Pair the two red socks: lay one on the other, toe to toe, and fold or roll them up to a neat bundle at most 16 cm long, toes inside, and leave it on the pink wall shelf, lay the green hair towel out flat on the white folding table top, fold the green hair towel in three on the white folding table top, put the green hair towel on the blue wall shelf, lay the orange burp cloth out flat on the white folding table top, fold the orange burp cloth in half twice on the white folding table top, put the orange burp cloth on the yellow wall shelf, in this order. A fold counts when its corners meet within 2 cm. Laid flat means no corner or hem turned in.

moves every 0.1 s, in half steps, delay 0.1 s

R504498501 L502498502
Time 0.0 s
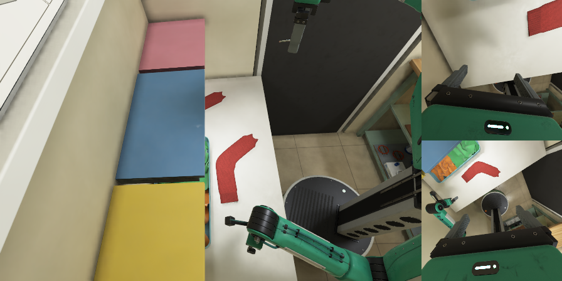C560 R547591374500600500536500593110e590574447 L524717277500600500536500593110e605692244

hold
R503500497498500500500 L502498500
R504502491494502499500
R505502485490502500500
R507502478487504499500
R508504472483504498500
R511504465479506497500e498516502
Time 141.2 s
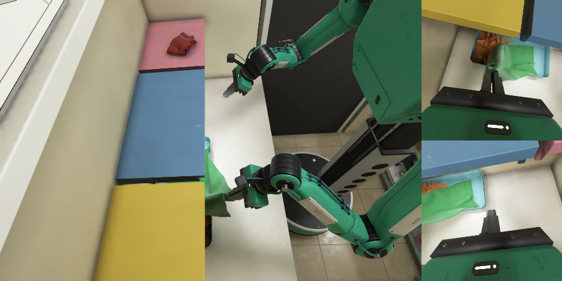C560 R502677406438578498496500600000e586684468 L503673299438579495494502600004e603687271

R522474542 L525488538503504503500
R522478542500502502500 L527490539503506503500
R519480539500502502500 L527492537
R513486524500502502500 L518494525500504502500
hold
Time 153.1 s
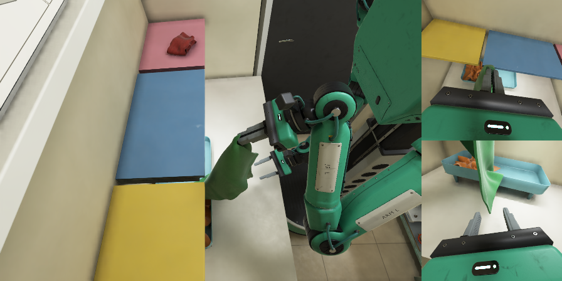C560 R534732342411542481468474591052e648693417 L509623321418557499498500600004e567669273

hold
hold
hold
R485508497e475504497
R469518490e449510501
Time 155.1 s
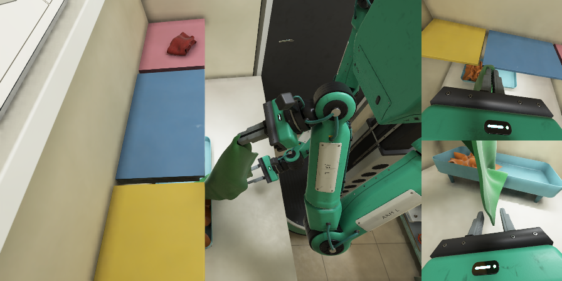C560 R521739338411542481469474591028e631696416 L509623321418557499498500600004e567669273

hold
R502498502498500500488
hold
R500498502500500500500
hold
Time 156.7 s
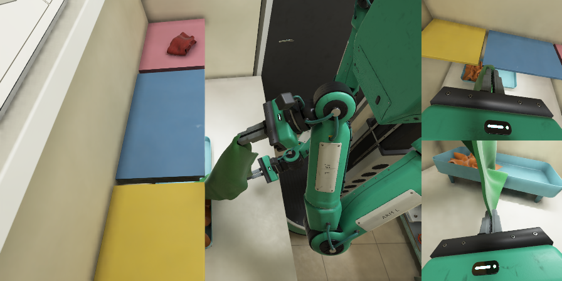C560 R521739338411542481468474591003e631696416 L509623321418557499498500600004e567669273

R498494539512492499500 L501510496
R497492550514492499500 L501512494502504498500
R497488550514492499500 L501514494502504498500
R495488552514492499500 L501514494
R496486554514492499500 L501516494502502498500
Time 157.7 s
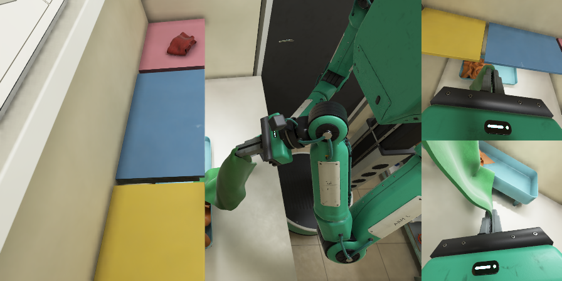C560 R518734362415549479455454577003e628698439 L508632316421561505503496600004e578674268

R492472563522488497500 L498524492503506497500
R490468566522486497500 L498526492503506497500
R490468564522486497500 L498528492503504497500
R490466564522488497500e458478579 L497528495503504497500
R488462566522488497500 L497528495505506497500
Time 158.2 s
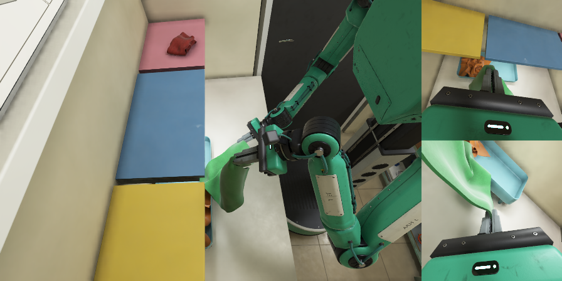C560 R515726378419555480446442561003e621695458 L507639314423563510507493599004e586677265

R487458569522486497500 L497530495505506497500
R487456569522486497500 L497534495505506497500
R485450573522488497500 L497538495505506495500
R485450571520488498500 L497538495505506495500
R490466545512492497500 L499524496
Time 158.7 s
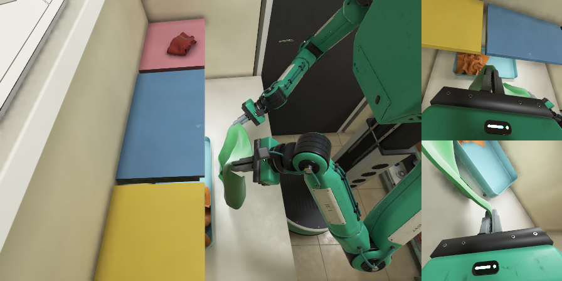C560 R511715396423561482438434542003e610686478 L505649313426565517512488599004e594680263

R496486517
hold
hold
hold
hold
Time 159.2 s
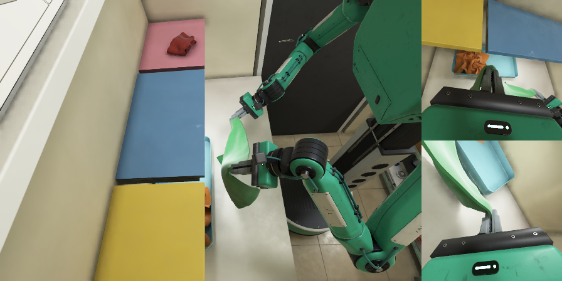C560 R510712400424562482437433539003e607683484 L505651312427566518512487598004e597681263

hold
hold
hold
Re524516478
Re551534452
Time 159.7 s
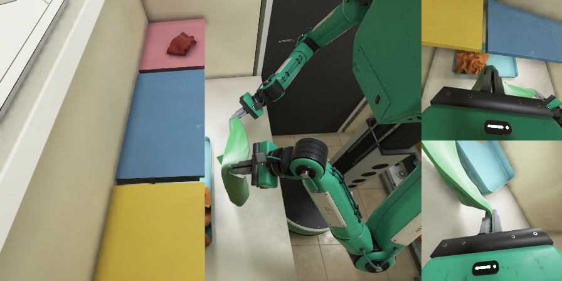C560 R509712400424562482437433539003e607683484 L505651312427566518512487598004e597681263

Re563540435
Re564538428
Re560536421
Re559532415
Re556526412
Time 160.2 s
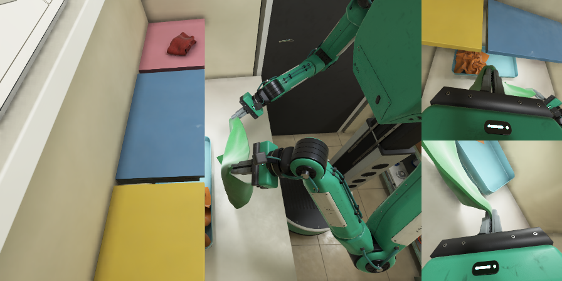C560 R510712400424562482436433539003e622692469 L505651312427566518512487598004e597681263

Re551520407
Re547516406
Re530510434 L502498502
hold
hold
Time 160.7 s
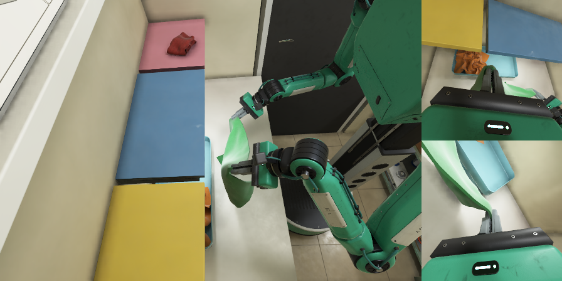C560 R510712400424562482437433539003e635696447 L505651312427566518512487598004e597681263

hold
hold
hold
hold
hold
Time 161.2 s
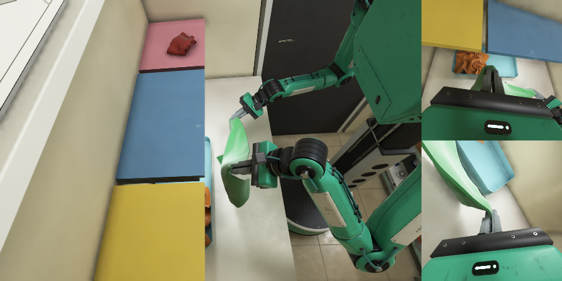C560 R510712400424562482437433539003e635696447 L505651312427566518512487598004e597681263

hold
R494476530510494500500 L498516498502502498500
R486452556518490498500 L495532497503504497500
R482438566522486497500 L493540497505506497500
R482440555520486498500 L494538501505506497500
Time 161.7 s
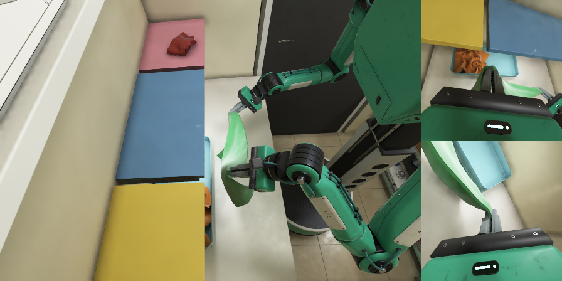C560 R508706407425564484435431530003e631696453 L504655311428566520514485598004e599682262

R483442545518490498500 L496534501505506495500
R484444536514492497500e450490534 L496532499
R483446534512492497500 L496530499503502497500
R483446533512492499500 L496530501503502497500
R484448530512494499500 L496528501503504495500
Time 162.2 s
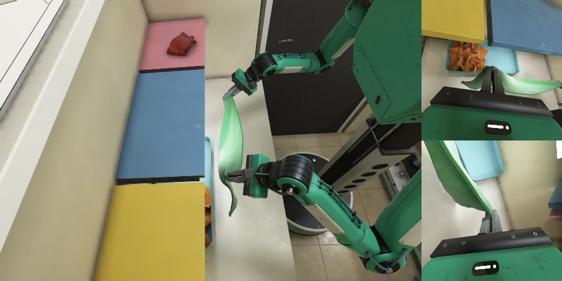C560 R502692418427567487431429515003e618693465 L502665311431568525517481597004e605683262

R484448528512494497500 L494528501503504495500
R483448524512492497500 L496526499503502497500
R484448518512492499500 L496524501503502497500
R485448514510494500500 L496522501503504497500
R487452507510494498500 L496520501503504495500
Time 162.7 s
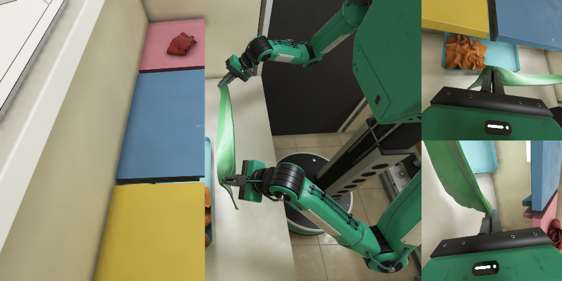C560 R498679423429569490430429503003e605688473 L500672311434570528518478596004e607684262

R493468504e467490499 L498512498
R498488500504498499500
hold
hold
hold
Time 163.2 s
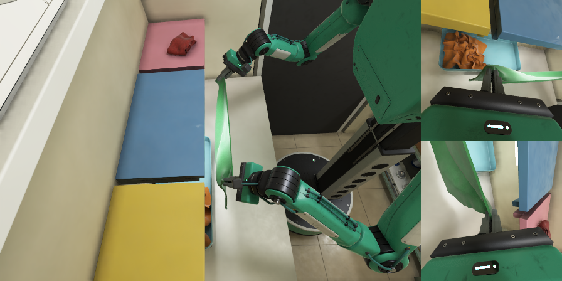C560 R496674424430571491429429498003e599686473 L499674311436571530519477595004e607684262

R502498502 L502498502
hold
hold
hold
hold
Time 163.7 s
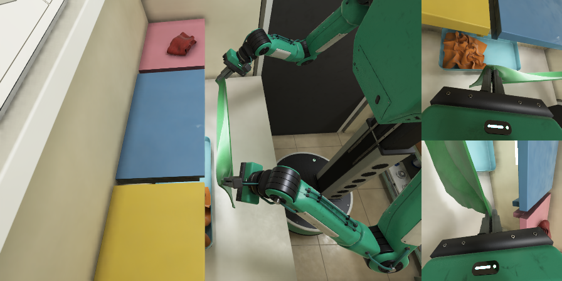C560 R496674424430571491429429499003e599686473 L499674311436571530519477595004e607684262

hold
hold
hold
hold
hold
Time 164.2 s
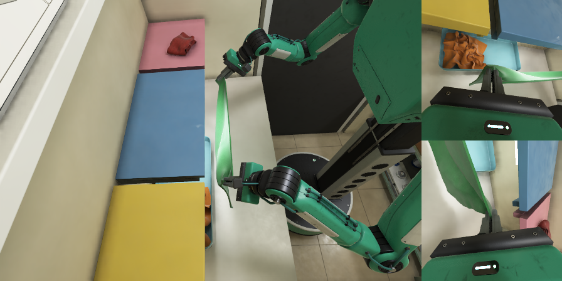C560 R496674424430571491429429499003e599686473 L499674311436571530519477595004e607684262

hold
hold
hold
hold
hold
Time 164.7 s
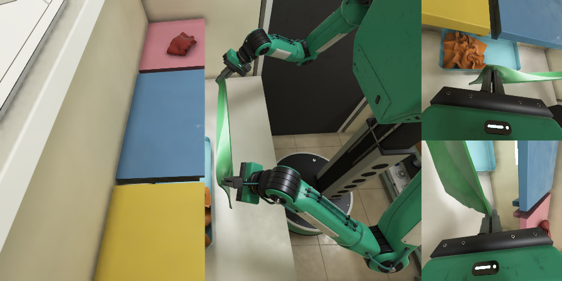C560 R496674424430571491429429499003e599686473 L499674311436571530519477595004e607684262

hold
hold
hold
hold
hold
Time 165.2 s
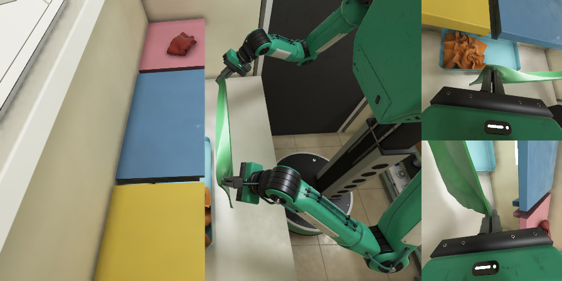C560 R496674424430571491429429499003e599686473 L499674311436571530519477595004e607684262

R486502501 L487502499
R470506503 L471508498502502500500
R462512504 L465512498
R466514505 L471516498502502502500
R474516504 L479516498502502502500
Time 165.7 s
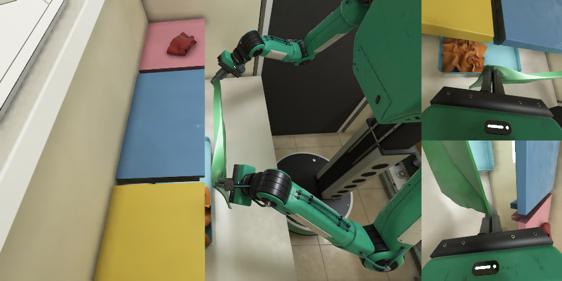C560 R490676425430571491429430499003e596685473 L493677311436571531520476595004e604683263

R482518502 L485518499
R488520503 L489520498502502502500
R495522503 L496524499
R498526502 L500528500504502499500
R504530501 L504530501504502499500
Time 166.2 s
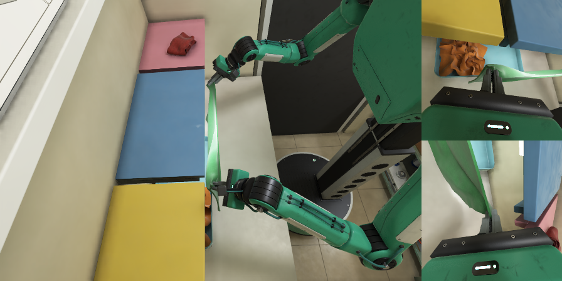C560 R485682425430571491429429498003e595685472 L490683310436570533521475594004e604684264

R508536500e523510495 L508534500
R513540501 L512538499502502502500
R515540501 L514542499502504502500
R516542500 L514542499504504499500
R521542502 L520542500503504497500
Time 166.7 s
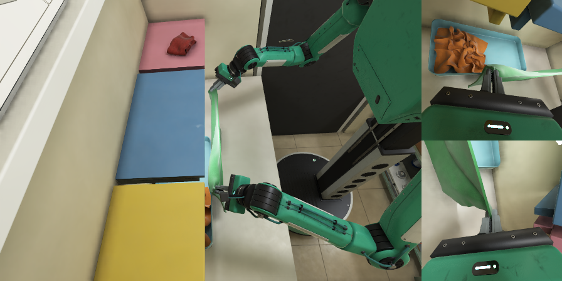C560 R487692425430571491429429499003e601687472 L492693310437569536523473593004e610685264

R525542501 L525542501505504495500
R533542501 L533542501505504495500
R537542500 L539542500505504495500
R543544501e551508499 L543542501505504493500
R545546500 L545544500505504493500
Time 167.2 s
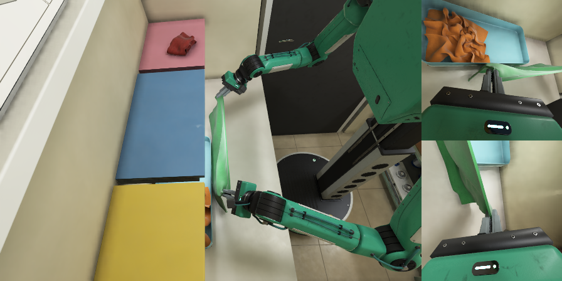C560 R494703425430571491429429499003e611689473 L499704311441570541525468591004e618686263

R546548502 L545546500507504492500e534502498
R546548502 L545548500506504490500
R548550502 L545548500506506490500
R549550501 L549548499506506490500
R551550501 L551548501508504490500
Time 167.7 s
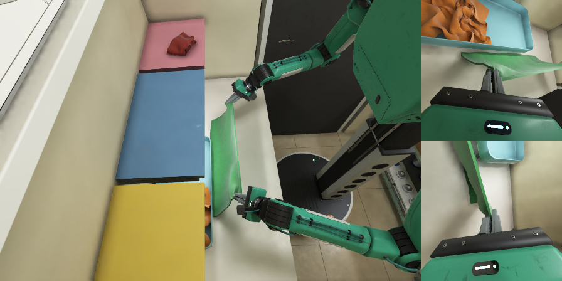C560 R506716426430571491429429499003e625690473 L510717311448572546526461589004e628686262

R551550501 L553550500508504490500
R552548503 L551548499506504490500
R552548503 L551548499506504490500
R551546501e553494490 L551546501506504490500
R549544501 L551544501504504491500
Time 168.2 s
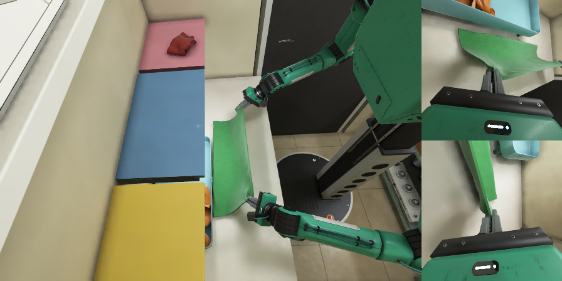C560 R519730426430571491429429498003e639688474 L523730311456573552525454585004e637685260

R549540501 L549542499504502491500e528498504
R549540501 L549544501504502491500
R548540502 L549542501506502489500
R548540502 L549540501504502489500
R549540501 L549538499504502491500
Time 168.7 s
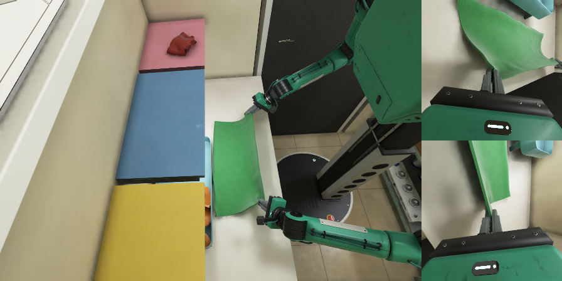C560 R531741426430571491429429498003e652687471 L536742311464575556522448583004e644683261

R548536502 L547534500504502491500
R529522502 L531520499
R512508499 L514506499502502498500
L502500500
hold
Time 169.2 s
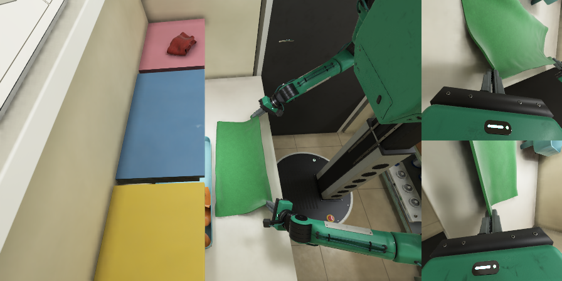C560 R539747426430571491429429499003e659685469 L544748311468575558521446581004e648682260

R500498502
hold
hold
R513508501 L513506501505500495500
R522518499 L522516499508502490500
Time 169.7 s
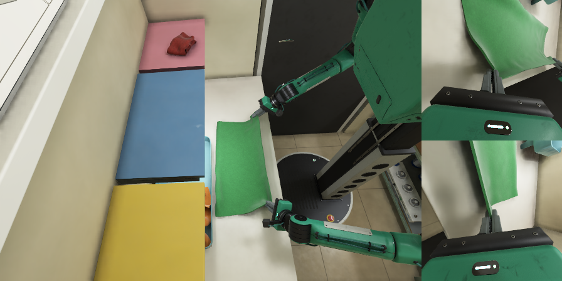C560 R539747426430571491429429499003e659685469 L543748311469575558521445581004e648682260

R526524498 L526522498510504488500
R526520498 L526520498510504488500
R525518501 L524518499509504486500
R523518501 L522516499510502488500
R520514500 L518512500507502492500
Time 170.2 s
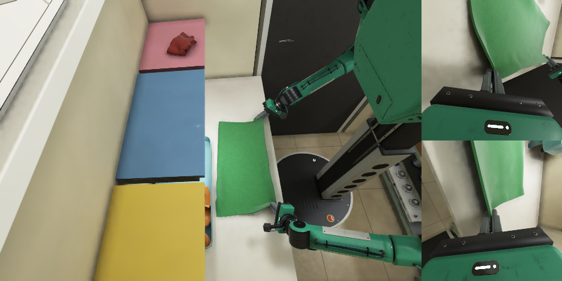C560 R545753426430571491429429499003e663684467 L549753311479573565516437576004e647682259

R518512500 L518512500
R519512502 L516510500
R517510502 L514510499
R513504501 L508504498
L504500499
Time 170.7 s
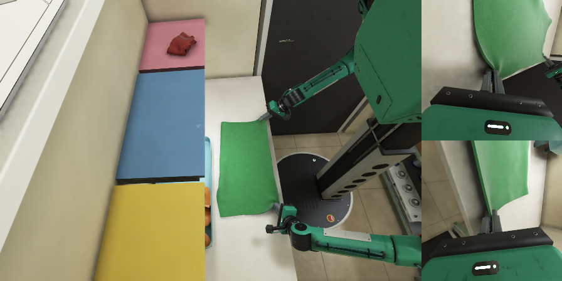C560 R549756426430571491429429499003e667683465 L553757311481572567515435574004e648682260

hold
hold
R490482502 L492480500495498503500
R482464504e491500514 L482464502491496506500
R476454503 L476452501488496509500
R474454504 L472452502488496511500
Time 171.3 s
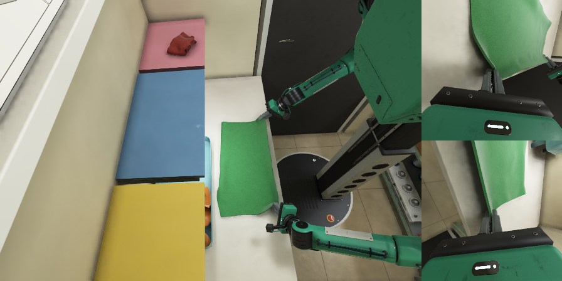C560 R547752426430571491429429499003e666683466 L551753311478574564516438577004e649681259

R470452503 L469450501488496511500
R468450503 L469450501488496511500
R464446502 L465446500488496511500e492504502
R459442501 L461442498490496510500
R455438500 L455440500490496510500
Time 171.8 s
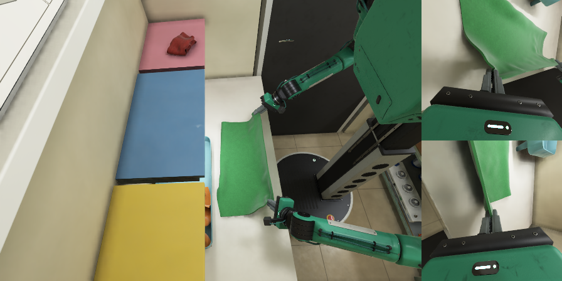C560 R539740426430571491429429499003e660684471 L543740311469578555518448584004e648681258

R451436501 L451438499490496512500
R449436501 L449436499490496512500
R449432501e447510510 L447432500490496512500
R449432501 L447432502490496512500
R449432499 L449434501490496512500
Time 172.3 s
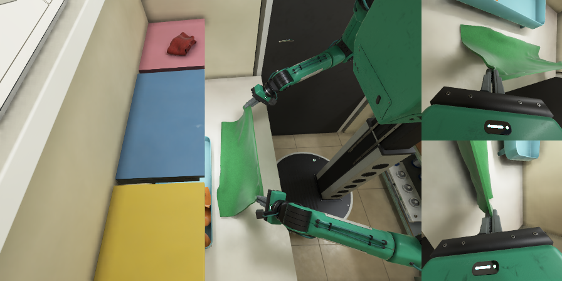C560 R526724426430571491429429498003e647686475 L530724311460578547520457588004e641682258

R451434499 L451434501490496512500
R453436500 L452434498492496512500
R455436502 L456434497492496512500e457508508
R459434501 L458434497494496510500
R459432501 L459432499494496510500
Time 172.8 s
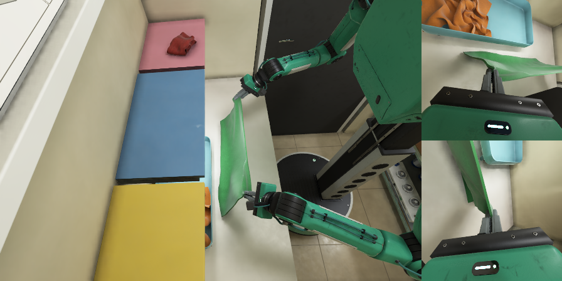C560 R513707426430571491429429498003e631688476 L517708310450577540520465592004e630684258

R459432501e438500495 L459432499494496510500
R461434500 L461434500494496511500
R463436498 L463434500494496511500
R463438500 L465438500496496509500
R465442500 L465442500494498510500
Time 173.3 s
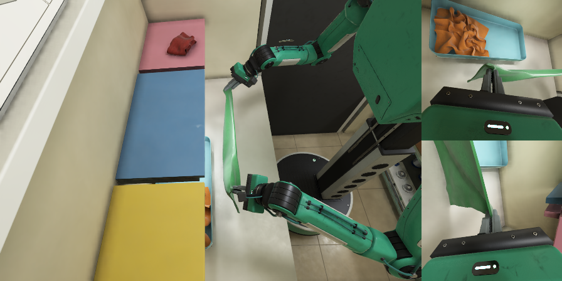C560 R502690426430571491429429498003e614688475 L506691310442574535520471594004e618684259

R469450501 L469450499494498511500
R471456500 L473456500494496511500
R474462502e459496489 L478464501
R478468501 L480468500499500504500
R480474500 L480474500499500504500
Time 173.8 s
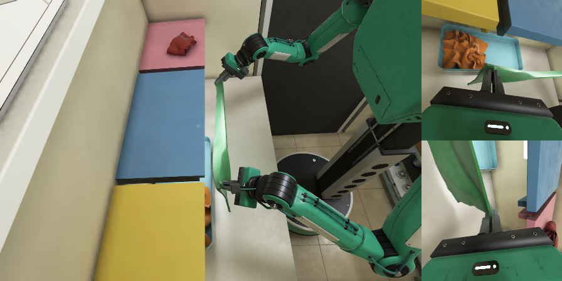C560 R493678425430571491429429498003e600686473 L497679310436570530519477595004e609683260

R482476500 L482476500
R484480500 L484482500499500504500
R488486501 L487484499
R494490499 L494490499
hold
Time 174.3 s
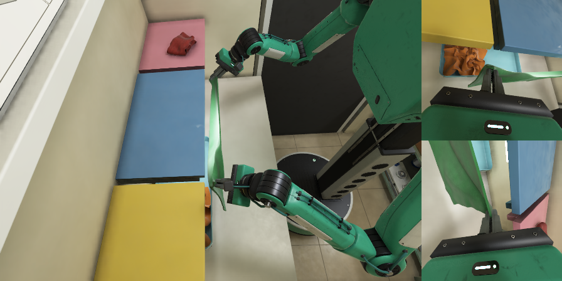C560 R488673425430571491429429498003e593685472 L492674310434568530520477595004e603682260

hold
hold
hold
hold
hold
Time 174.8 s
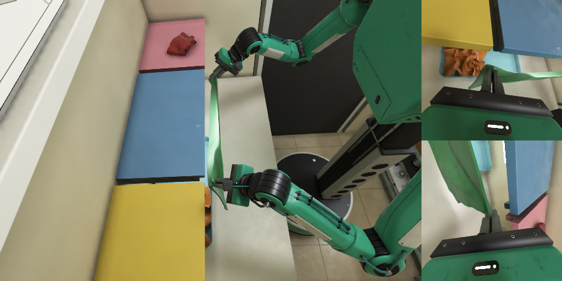C560 R488672425430571491429429499003e593685471 L492673310434568530520477595004e603681261

hold
hold
hold
hold
Le499514523
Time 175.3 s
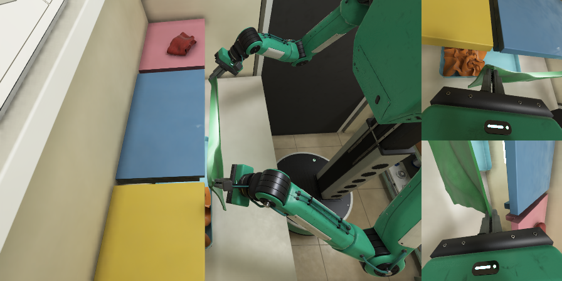C560 R488673425430571491429429499003e593685471 L492673310434568530520477595004e603681261

Le500526547
Le499532562
Le498530566
L502500502498498500500e498522554
L502498500
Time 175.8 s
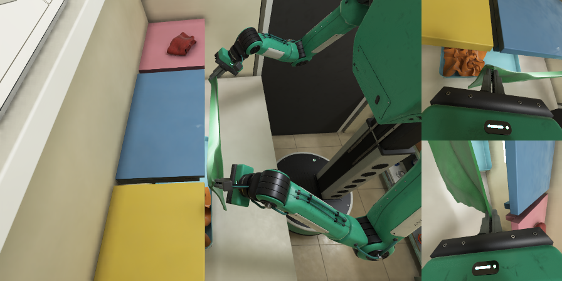C560 R488673425430571491429429499003e592685471 L492673310434568531520477595004e603687272

hold
hold
hold
hold
hold
